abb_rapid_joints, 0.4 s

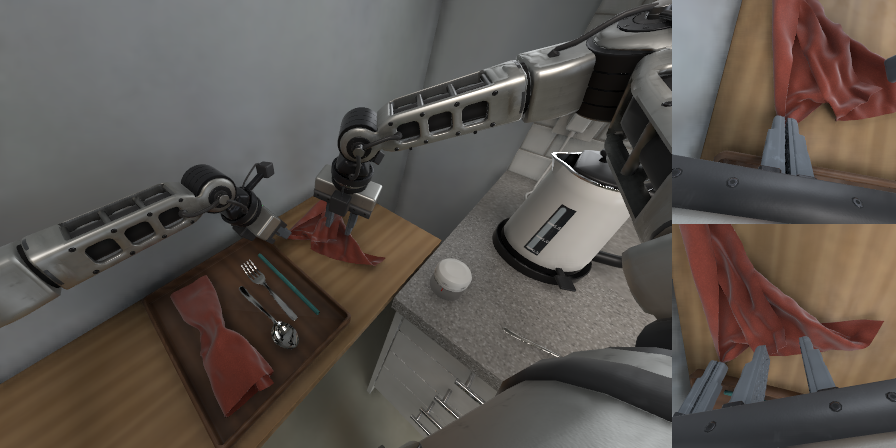R joints 107 44 -120 108 -89 60 -74, 456 -176 71, 15 9 -99, -69 -70 -17, 34. L joints 71 15 -83 79 -106 57 -4, 516 -65 32, 21 -47 -86, -92 -40 0, 2. Torso joints 476. Base. Head -22 45. Camera 115 -31 442, 66 -27 -71, -37 -93 0
T_ROB_R: MoveAbsJ [107.2,43.7,-120.4,107.5,-88.5,60.5,-73.5], vmax, fine, tool0;
T_ROB_R: g_MoveTo 33.6;
T_ROB_L: MoveAbsJ [70.8,15.3,-82.9,79.4,-106.5,57.3,-3.9], vmax, fine, tool0;
T_ROB_L: g_MoveTo 1.6;
Set_torso [476.0];
Set_base [0.0,0.0,0.0];
Set_head [-22.0,45.0];

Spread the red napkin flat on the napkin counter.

T_ROB_R: MoveAbsJ [106.9,41.7,-120.6,107.9,-90.3,60.0,-84.7], vmax, fine, tool0;
T_ROB_L: g_MoveTo 0.5;
Set_base [0.1,0.0,0.0];
